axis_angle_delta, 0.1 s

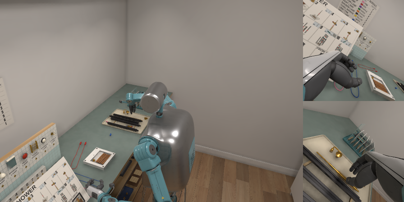R 510 -553 84, -1 1 -100, 6 -100 -1, 19, tips 15 29 124, 21 63 125, 4 64 125. L 348 303 111, 36 -89 -26, -93 -38 0, 31, tips 15 -23 125, 21 -70 125, 4 -70 125. Base. Camera -212 1084 1125, 28 -84 -46, -94 -34 6

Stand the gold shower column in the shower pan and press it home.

right position: 0.0 -1.1 -1.4; rotation: -0.15 -0.18 -0.97 3.1; gripper: 1.6; thumb: 0.0 0.5 -0.1; index: 0.0 -0.2 0.0; middle: 0.0 -0.1 0.0
left position: 0.0 0.0 0.0; gripper: 3.1; thumb: 0.0 0.0 0.0; index: 0.0 0.0 0.0; middle: 0.0 0.0 0.0
base: 0.0 0.0 0.0
